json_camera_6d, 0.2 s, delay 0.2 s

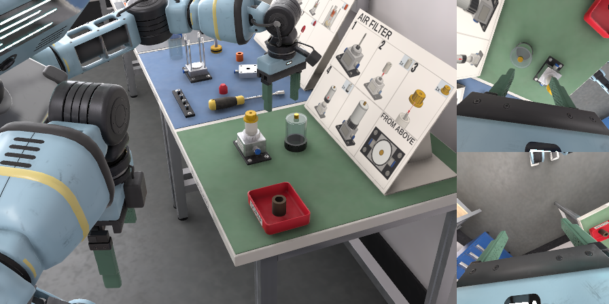R -146 126 724, 5 82 57, 2 -57 82, 110. L 126 -124 1276, 4 81 58, -80 38 -47, 72. Base. Camera 774, -5 -82 -57
{"right": {"position": [-0.146, 0.126, 0.724], "rotation": [-0.999, 0.030, 0.040, 0.015, -0.574, 0.819], "gripper": 0.110}, "left": {"position": [0.126, -0.124, 1.276], "rotation": [0.599, 0.443, -0.668, -0.800, 0.375, -0.468], "gripper": 0.072}, "base": [0.000, 0.000, 0.000]}

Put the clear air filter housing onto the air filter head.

{"right": {"position": [-0.146, 0.126, 0.724], "rotation": [-0.999, 0.030, 0.040, 0.015, -0.575, 0.818], "gripper": 0.110}, "left": {"position": [0.160, -0.123, 1.281], "rotation": [0.958, 0.121, -0.259, -0.281, 0.567, -0.774], "gripper": 0.072}, "base": [0.000, 0.000, 0.000]}
